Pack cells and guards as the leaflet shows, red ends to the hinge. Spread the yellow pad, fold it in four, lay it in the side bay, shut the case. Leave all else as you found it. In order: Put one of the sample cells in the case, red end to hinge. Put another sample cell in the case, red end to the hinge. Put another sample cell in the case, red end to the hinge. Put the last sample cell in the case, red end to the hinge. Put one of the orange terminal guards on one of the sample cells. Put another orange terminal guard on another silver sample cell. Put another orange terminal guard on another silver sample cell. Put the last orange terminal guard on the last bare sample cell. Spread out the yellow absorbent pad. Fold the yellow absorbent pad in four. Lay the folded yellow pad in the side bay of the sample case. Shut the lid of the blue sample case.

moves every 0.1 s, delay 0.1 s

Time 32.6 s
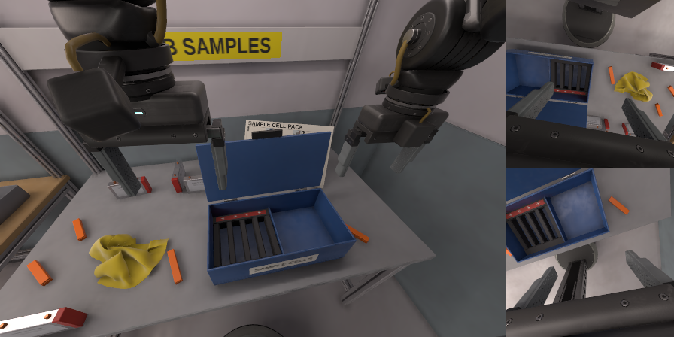C540 R559559316500600500600500509110e614489284 L474545291500600500400500491110e411476273 E495540

hold
E510503
E536509
E567516
E589521
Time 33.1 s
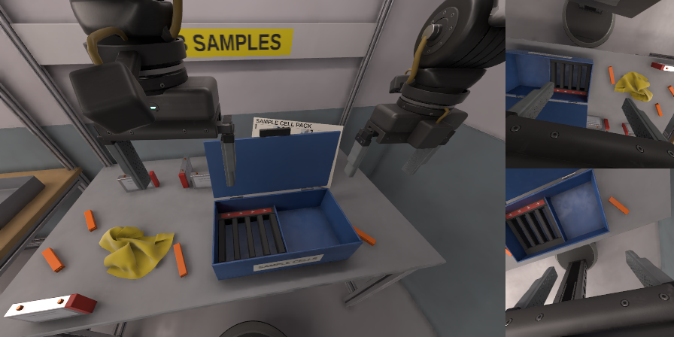C542 R566559311500600500600500502110e618489276 L479545293500600500400500499110e414476280 E499542

E591522
E571517
hold
hold
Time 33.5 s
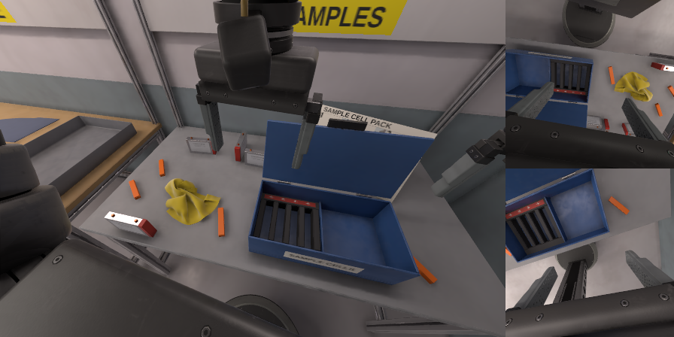C546 R590557284500600500594500467110e627487232 L502543297500600500406500533110e437474307 E520546

hold
hold
hold
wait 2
B496500504
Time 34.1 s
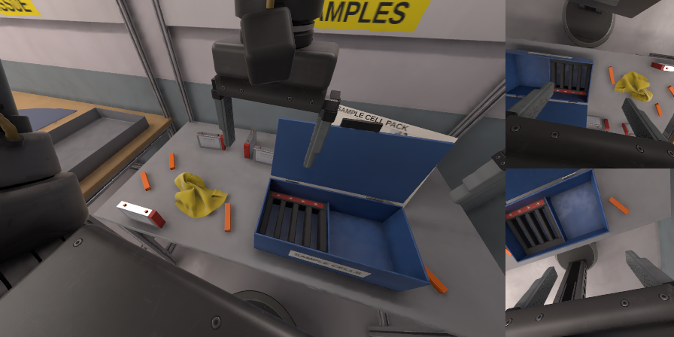C547 R592557281500600500593500463110e627487228 L505543297500600500407500537110e440474310 E522547

B485500517
B469499535
R496498496 B456498550
L493498493 B448497558
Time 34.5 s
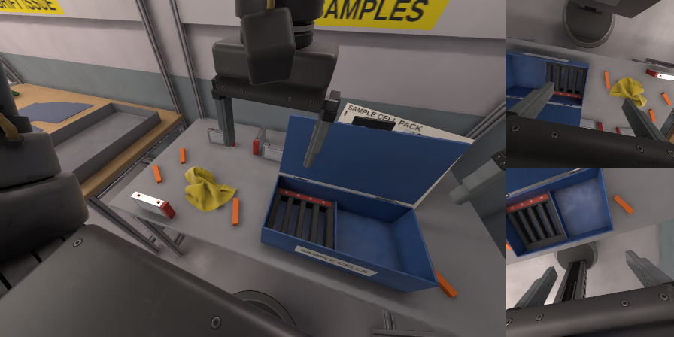C547 R592558281499600500593500463110e627487226 L505543297499600500407499537110e442474311 E522547

B445497560
R500499499 B451498553
B460498542
L506501503 B475499527
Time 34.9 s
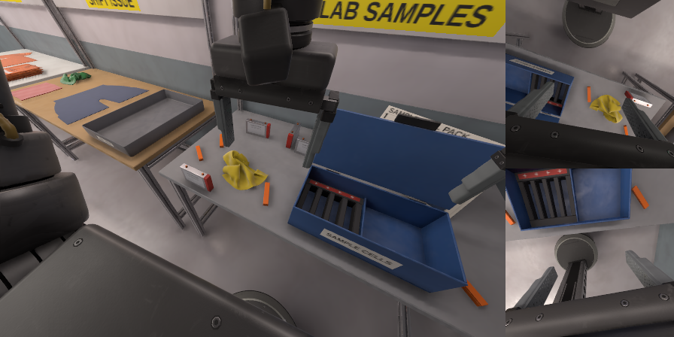C547 R592557281500600501593500463110e629487229 L505543297500600501407500537110e444474314 E522547

hold
R503502503 L503501505
R502502503
hold
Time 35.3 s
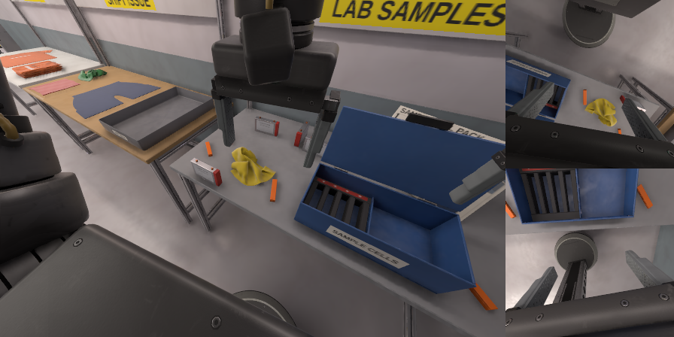C547 R592557281500600500593500463110e627487228 L505543297500600500407500537110e440474309 E522547

hold
hold
hold
hold
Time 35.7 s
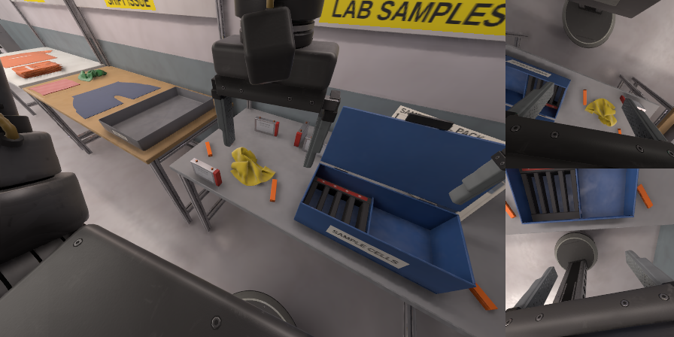C547 R592557281500600500593500463110e627487228 L505543297500600500407500537110e441474310 E522547

hold
hold
L499511503500496500460
L498525508500492500460
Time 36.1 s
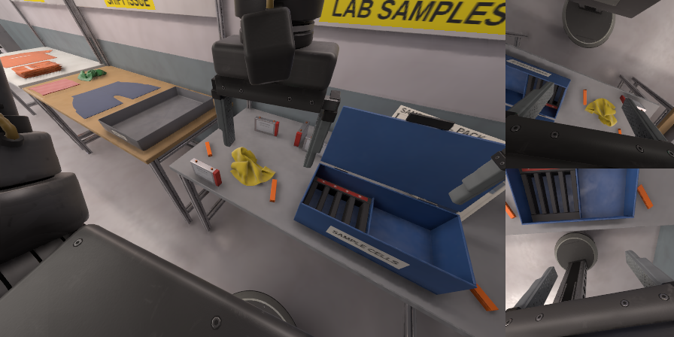C547 R592557281500600500593500463110e627487228 L505544298500600500407500536110e440474310 E522547

L497541515500487500460
L496551521500484500460
L494555525500482500471
L491555526500481500500e501530531
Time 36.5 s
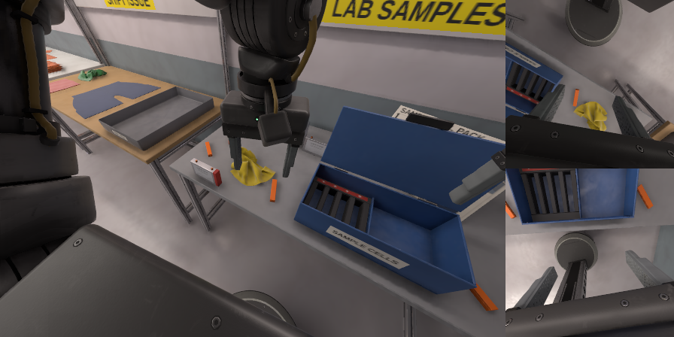C547 R592557281500600500593500463110e627487228 L503562305499600500401499516070e442482321 E522547

L487553529500481499500e495531529
L482551533501480499500
L478548539501480500500
L476544542500481500500
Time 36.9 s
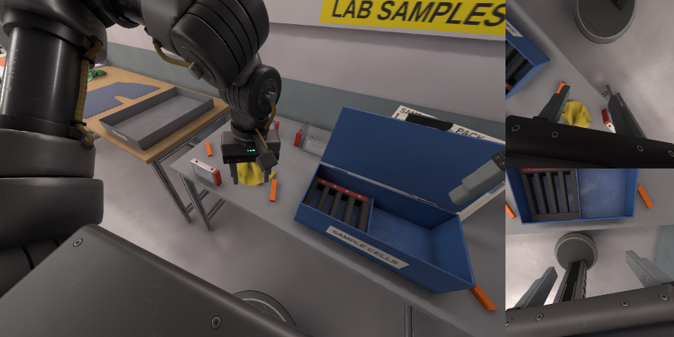C547 R592557281500600500593500463110e627487228 L497585318500600500401500487063e441497335 E522547

L473540544500481500500
L469536544501481500500
L466530545501481500500e464527508
L464525545501481500500e465517501
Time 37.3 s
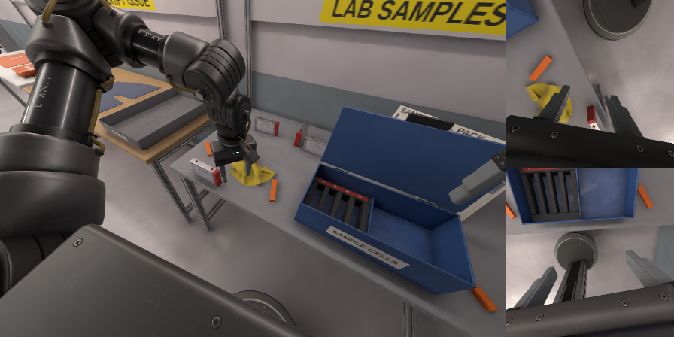C547 R592557281500600500593500463110e627487228 L485602336499600499408499460063e430512343 E522547

L463521546501481500500e467510497
L461519549501481500500e468513497
L459516548501481500500e469516497
L456513549501480500500e471516496
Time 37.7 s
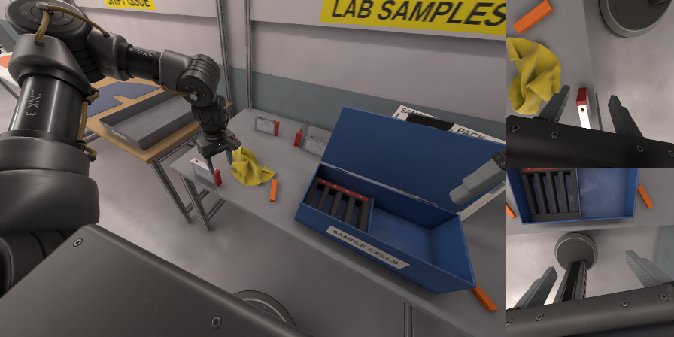C547 R592557281500600500593500463110e627487228 L469612356500600499423499436063e415519343 E522547

L455510547501481500500e474513495
L456509543501483500500
L467511533501487500500
L479512521501491500500
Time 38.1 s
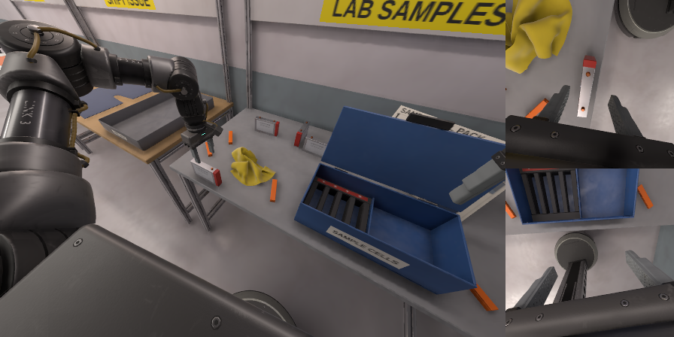C547 R592557281500600500593500463110e627487228 L451617374500600499443499418063e405526342 E522547

L491507511
hold
hold
hold
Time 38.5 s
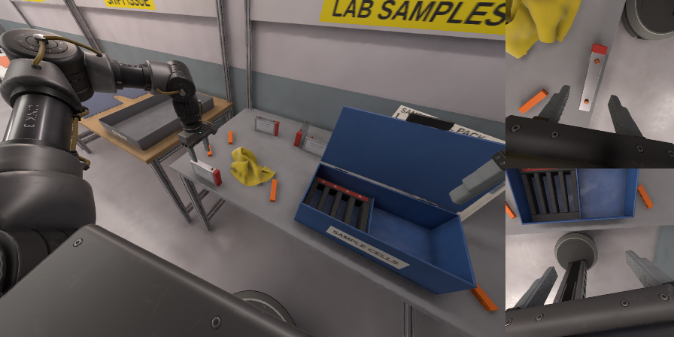C547 R592557281500600500593500463110e627487228 L447620378500600500448500415063e403529342 E522547

L500500500
hold
L500507499
L501519497
L501531496500499500484
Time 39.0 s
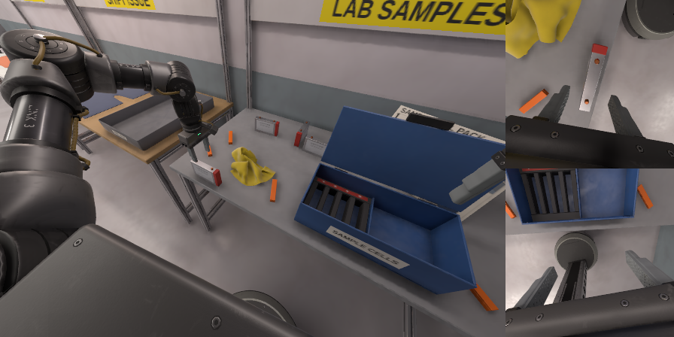C547 R592557281500600500593500463110e627487228 L447621378500600500448500415063e403529342 E522547

L500539497
L500538498
L500529499500500500500
L500516500
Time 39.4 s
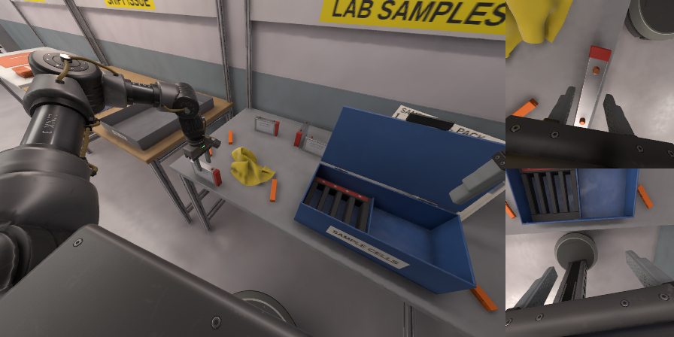C547 R592557281500600500593500463110e627487228 L447636377500600500448500414047e404538344 E522547

L500506500
hold
hold
L500500500500500500466
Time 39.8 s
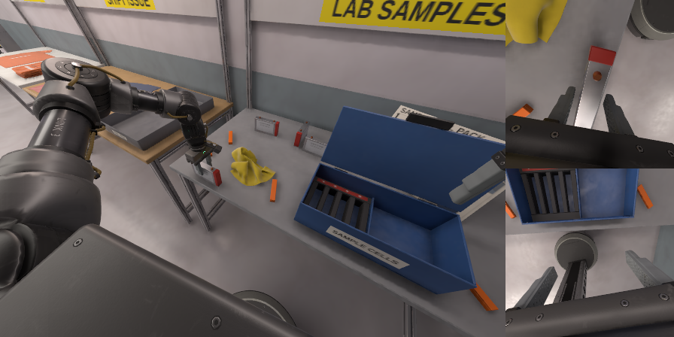C547 R592557281500600500593500463110e627487228 L447640377500600500448500414047e404541345 E522547

hold
hold
hold
hold
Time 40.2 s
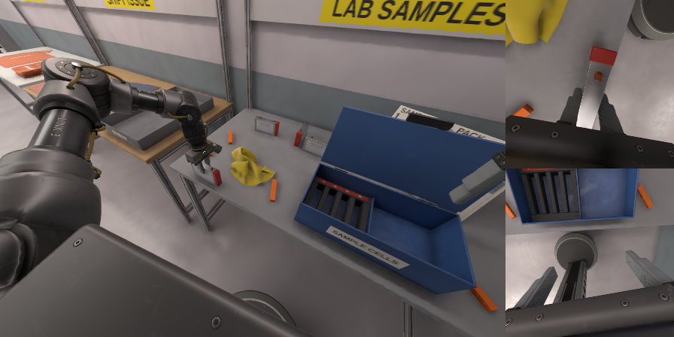C547 R592557281500600500593500463110e627487228 L447640377500600500448500414027e405540345 E522547

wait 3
L500488499
L500474499
L502456500
L502442499
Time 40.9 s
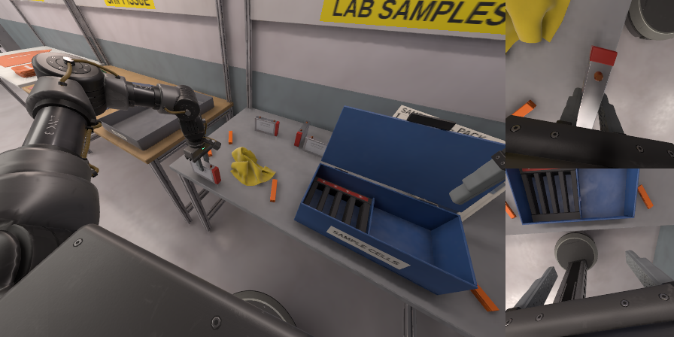C547 R592557281500600500593500463110e627487227 L447634376500600499448499414027e404538344 E522547

L502435499
L501434499
L500447499e501470490
L500463500e504472491
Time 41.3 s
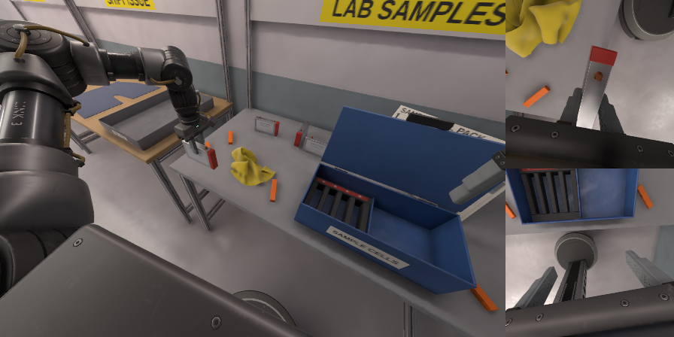C547 R592557281500600500593500463110e627487228 L447608376500600500448500414027e402526340 E522547

L500479500e504482494
Le501493497
hold
hold
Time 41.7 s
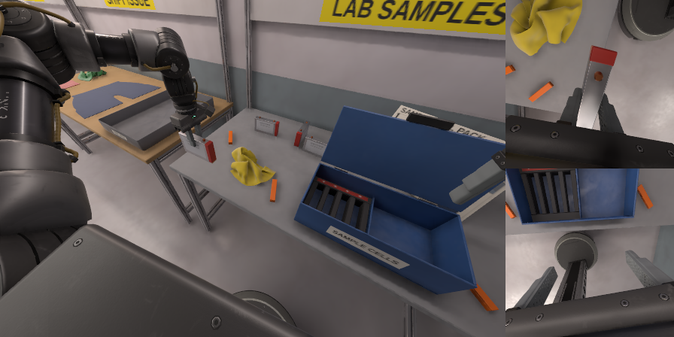C547 R592557281500600500593500463110e627487228 L447602376500600500448499414027e402518337 E522547

hold
hold
L501496499
hold
L501496499
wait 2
B500500501
B500500509
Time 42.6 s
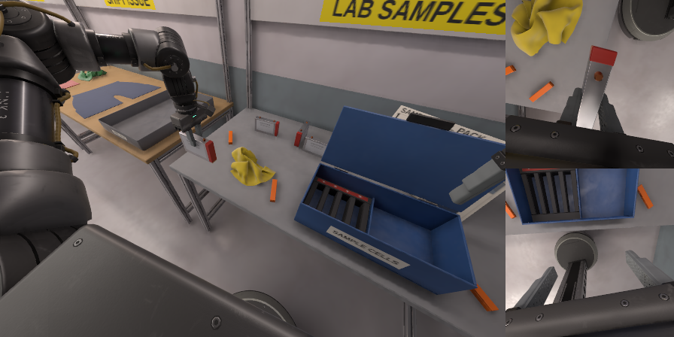C547 R592557281500600500593500463110e627487228 L447602376500600500448500414027e403518337 E522547

B500500525
Re503503504 L498498499 B500500543
R497499500 L496498499 B500500556
R497499501 B500500564
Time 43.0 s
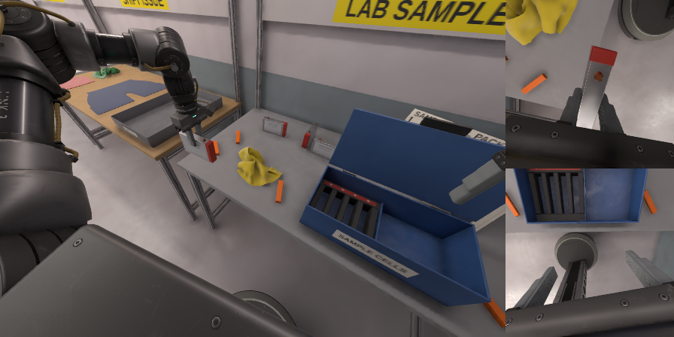C547 R592557281500600500593500463110e627487228 L447602376499600500448500414027e402518338 E522547

B500500565
Re497497498 B500500561
B501500551
B501500537
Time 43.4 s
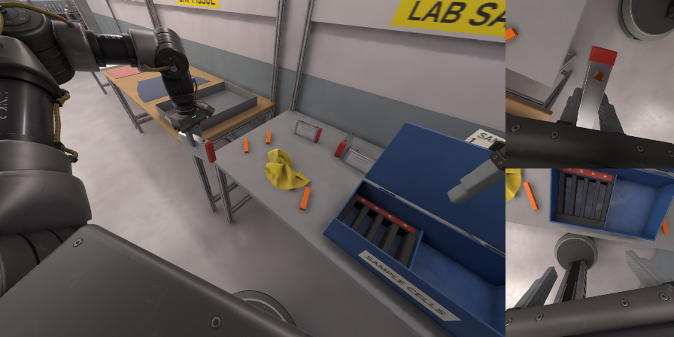C547 R592557281500600500593500463110e628487228 L447602376500600500448500414027e402518337 E522547

B501500520
R502501498e503504501 L503497499 B504500505
Re500500498 B514500499
L504497500 B528500500
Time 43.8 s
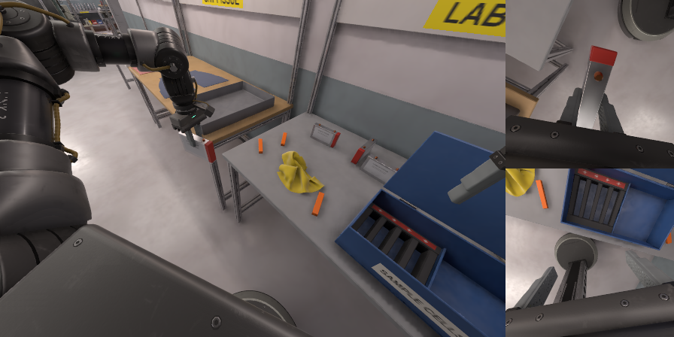C547 R592557281500600500593500463110e628487229 L447602376500600500448500414027e403518337 E522547

B541500505
L501501505 B551501507
R501501505 B557501506
B561501504
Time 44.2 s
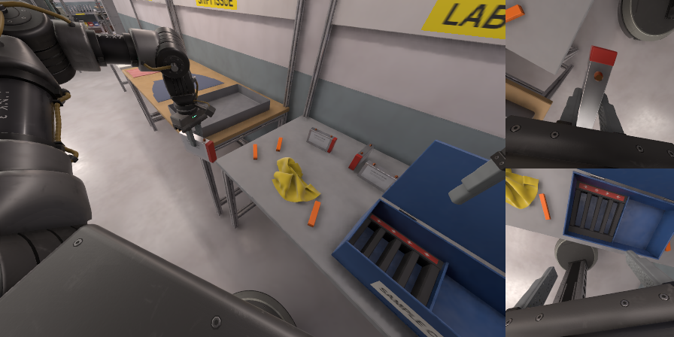C547 R592557281500600501593500463110e627487228 L447602376500600500448500414027e402518338 E522547

B561501503
B558501502
B552501501
B543501501
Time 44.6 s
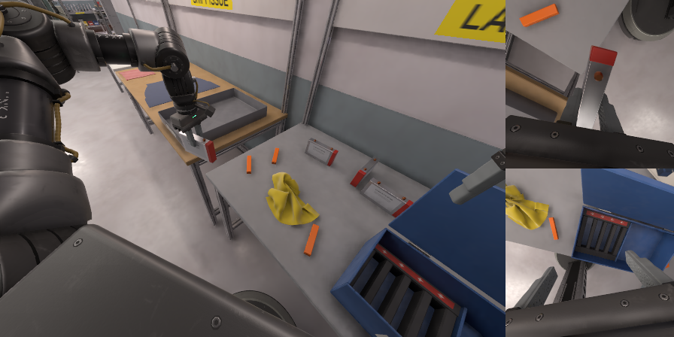C547 R592557281500600500593500463110e627487227 L447602376500600500448499414027e402518337 E522547

B531501500
B517501499
B506501496
B500501489
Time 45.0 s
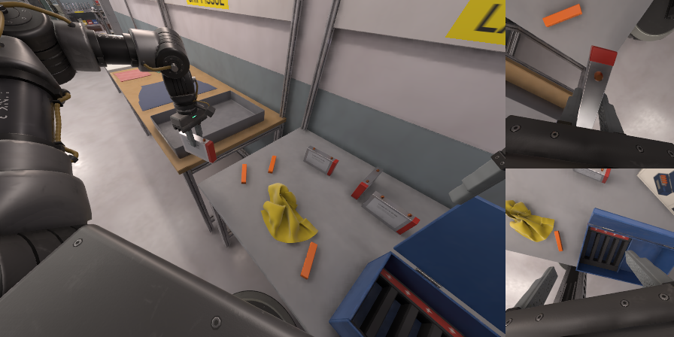C547 R592557281500600500593500463110e627487226 L447602376500600499448499414027e402518336 E522547

B499501479
Re506507505 L502497500 B500501468
B500501458
R503501500 B500501448
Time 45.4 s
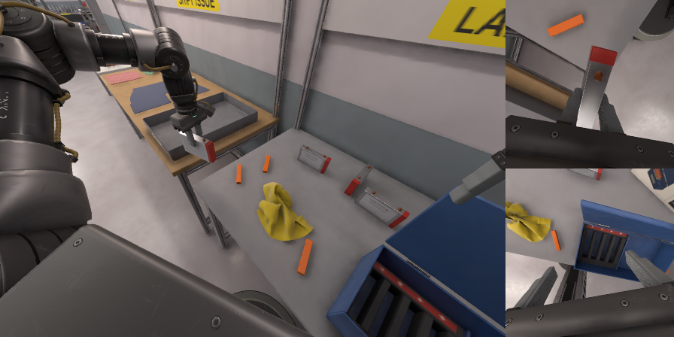C547 R592557281500600500593500463110e629488229 L448602376500600500448500414027e403518338 E522547

R502500497e503503502 L502496498 B500501440
Re503504502 L502495497 B500501435
B499501430
L501497500500501500500 B500501425
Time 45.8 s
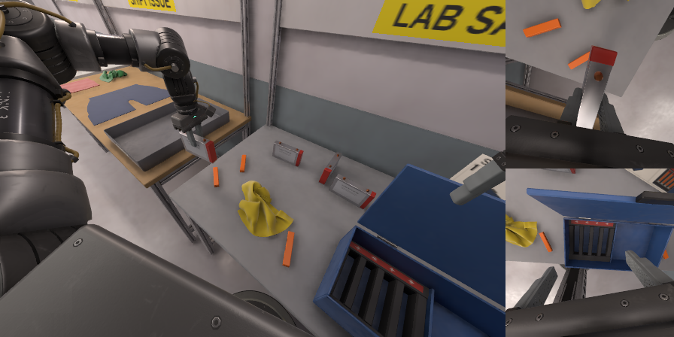C547 R592557281500600500593500463110e629489230 L448602376500600500448500414027e403518338 E522547

B500501421
R501500498 B500501420
L501496498 B500501421
B501501424
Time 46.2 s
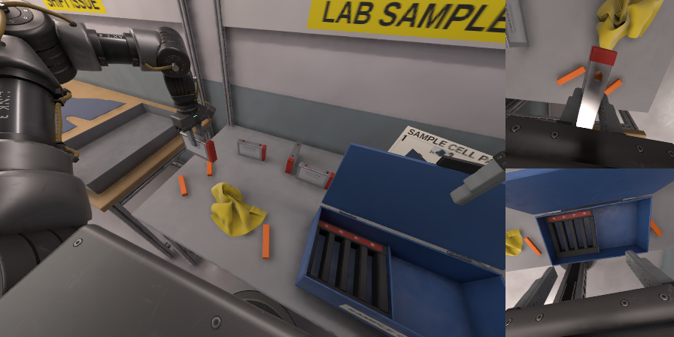C547 R592557281500600500593500463110e629489229 L448602376500600499448499415027e403518337 E522547

B500501427
B500501431
B501501438
R499499499 L499497499 B501501445
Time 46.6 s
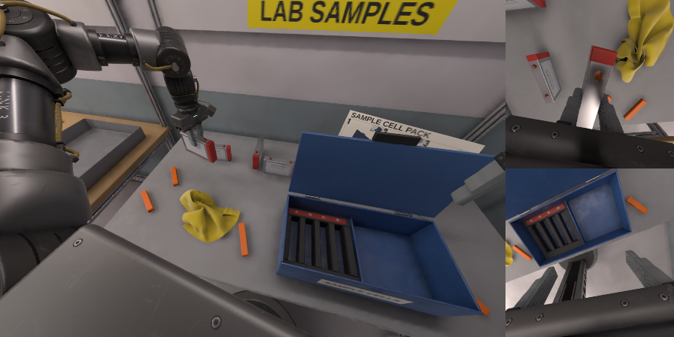C547 R592557280500600500593500463110e629489229 L448602376500600500448499415027e403518337 E522547

L499497499 B500501455
B500501463
R499500499 B501501475
L498497499 B501501485
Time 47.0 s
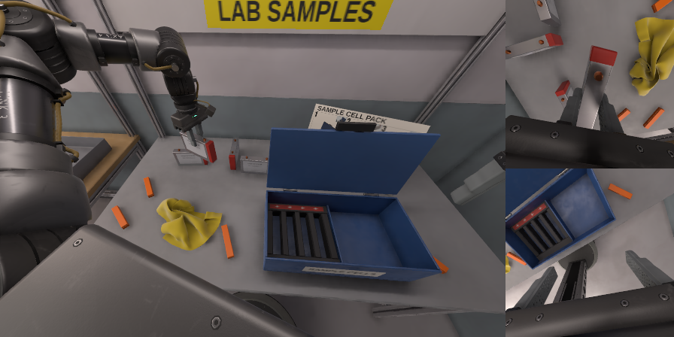C547 R592557281500600500593500463110e629489229 L448602376500600500448499415027e403518337 E522547

R499500501e491489493 L498498499500499500500
hold
hold
hold
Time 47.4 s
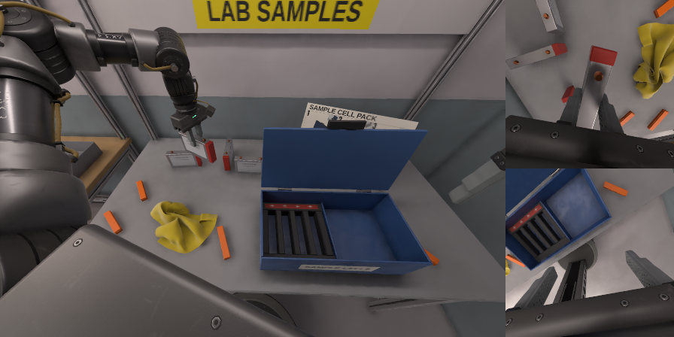C547 R592557281500600500593500463110e627487228 L447602376500600499448499414027e402518337 E522547

hold
hold
hold
hold
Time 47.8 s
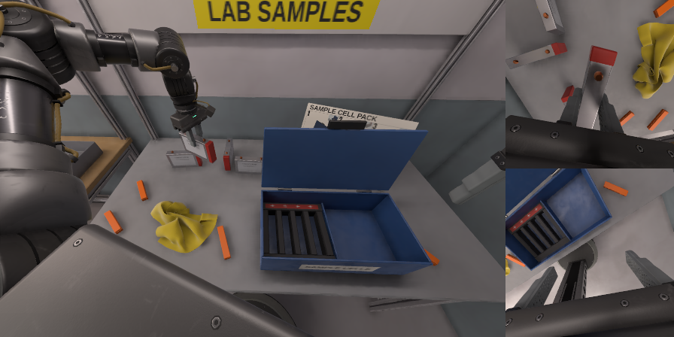C547 R592557281500600500593500463110e627487228 L447602376500600499448499414027e402518337 E522547

L505497489500493500500 B500500500
L512497477500485500500
L519497462500476500500
L525497452500469500500e501490496
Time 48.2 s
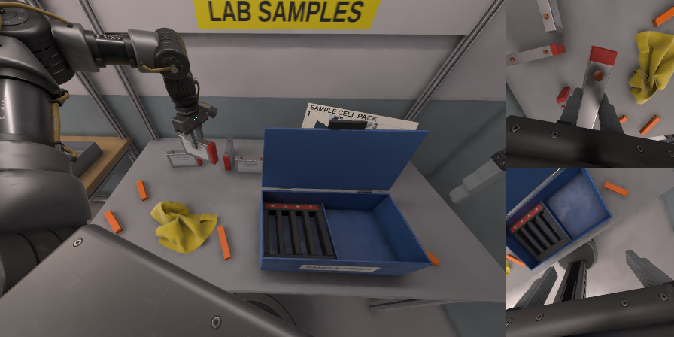C547 R592557281500600500593500463110e627487227 L450602372500600499458499409027e402518337 E522547

L530497447500465500500e510485498
L534497447500463500500e518487502
L537497451500463500500e525488505
L538497454499463500500e533488507
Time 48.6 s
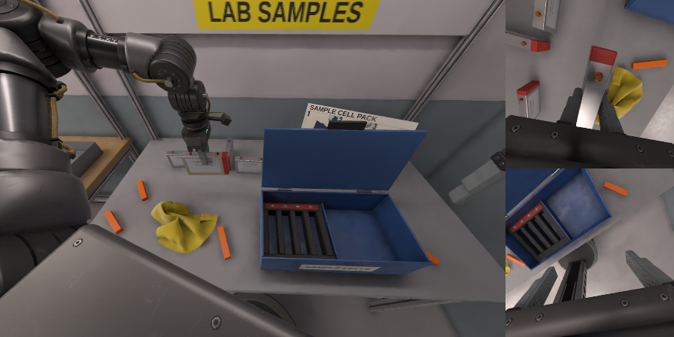C547 R592557281500600500593500463110e627487228 L462602351500600500507500400027e405515337 E522547

L541497456499464500500e542487507
L544498457500464500500e551486507
L547498460500463500500e557488505
L549498464500463500500e560493504
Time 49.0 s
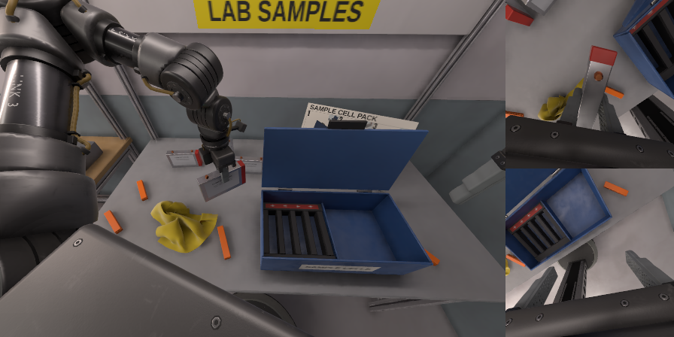C547 R592557281500600500593500463110e627487228 L480602332500600500559500419027e423509340 E522547

L553499469499463500500e563496501
L556499474499463499500e564496495
L557500477500464499500e564499491
L554503479500467500500e559503490
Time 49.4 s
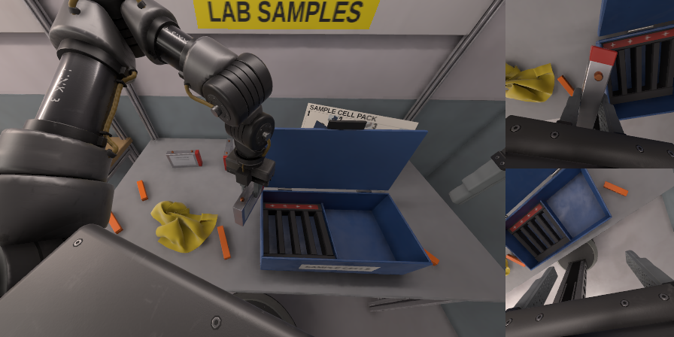C547 R592557281500600500593500463110e627487228 L502602319500600500593500463027e449507341 E522547

L537510486500477500500e542509494
L516516494500489500500e522513500
L504512499500496499500e509509502
Le502502501
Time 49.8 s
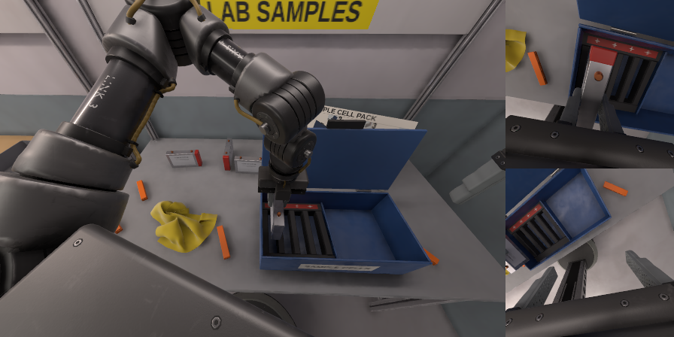C547 R592557281500600500593500463110e626487228 L517607314500600500600500496027e467511339 E522547

hold
hold
L500506497
L499516495
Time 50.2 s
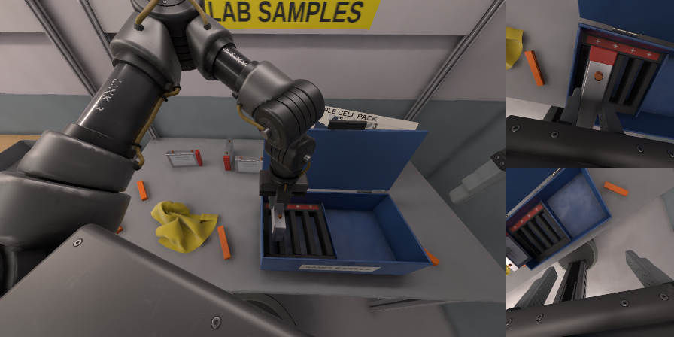C547 R592557281500600500593500463110e627487228 L518609313501600500600499497027e469512339 E522547

L498526495499500501500
L498531496
L499529498e510522505
L500521499e507516503
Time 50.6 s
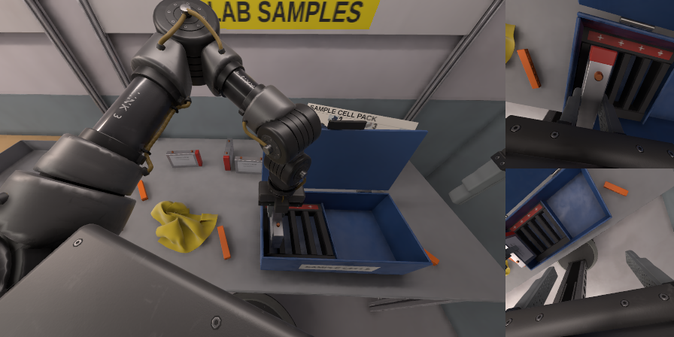C547 R592557281500600500593500463110e627487228 L518620312500600500600500497027e473521342 E522547

L500514500e505512502
L500509500e502507502
L500506500e503506500
L499506500e501505501
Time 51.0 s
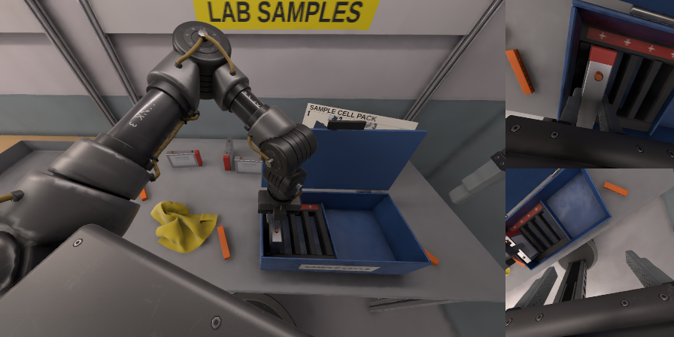C547 R592557281500600500593500463110e627487228 L518628312500600500600500497027e476527343 E522547

Le500504501
L500499499
hold
hold
